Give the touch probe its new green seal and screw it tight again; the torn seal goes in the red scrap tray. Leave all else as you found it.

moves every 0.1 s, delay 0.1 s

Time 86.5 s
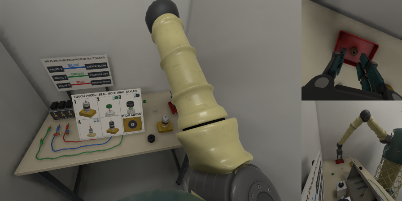C540 R550669445500600500526500403045e511520379 E460540

R450498516499511500500
R448500517499511500500
R447500517500512500500e458519491
R447499516501512500500e461519491
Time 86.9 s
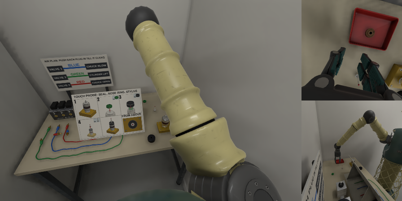C540 R529668452500600499510499400046e494524375 E460540

R446499517501512500500e464519490
R446499517500512501500e467521491
R448500517500512501500e471521492
R448501517500511500500e474522493
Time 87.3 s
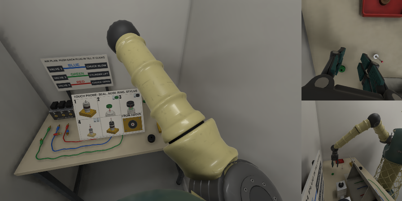C540 R505668459500600499491499400046e478533371 E460540

R457508513500509500500e480523496
R467514510501507501500
R482515506501504501500
R493513503
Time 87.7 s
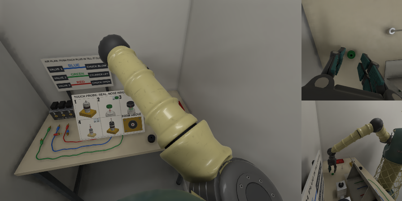C540 R488673465500600499478500402046e469544369 E460540

R499508501
hold
hold
hold
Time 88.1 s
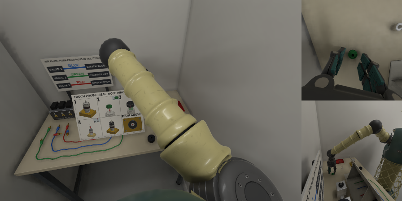C540 R487676465500600500478500403046e468547370 E460540

hold
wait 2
R501500499
hold
hold
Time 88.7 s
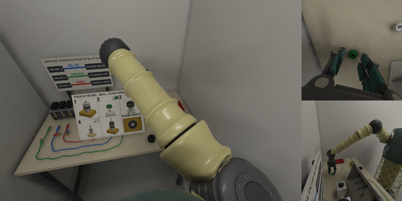C540 R487676465500600500478500402046e468547370 E460540

hold
R500507499
R500514498
R500514499
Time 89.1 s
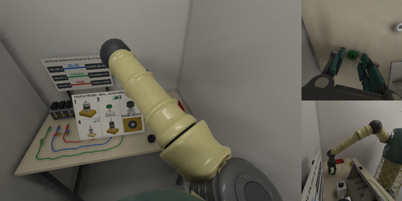C540 R488678465500600500478500402046e468547370 E460540

R500509500
hold
R500501499
R500499500500500500475
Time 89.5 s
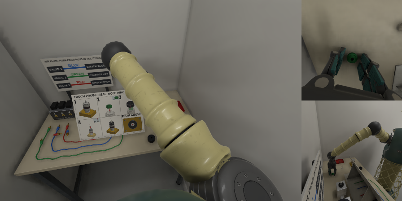C540 R488682465500600500478500402046e469550371 E460540

R500500500
hold
hold
R500499499
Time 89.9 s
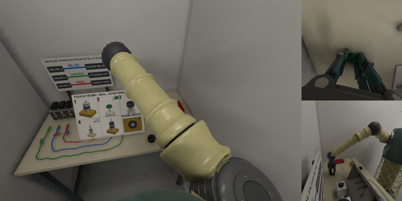C540 R488682465500600500478500402027e469550371 E460540

hold
R500499499500500500490
hold
hold
hold
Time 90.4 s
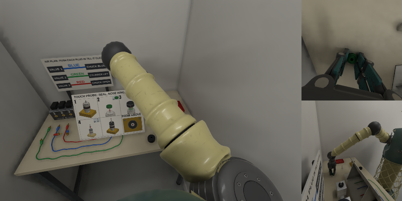C540 R488682465500600500478500402026e469550371 E460540

hold
R500491500
R500481500
R499469499500496500500e497482492
R499461499500491500500
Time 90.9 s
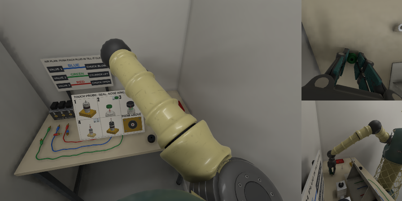C540 R488677465500600500479500402026e469547370 E460540

R499456499500483499500
R500455499500474500500
R502456497500463500500
R504458494500455500500
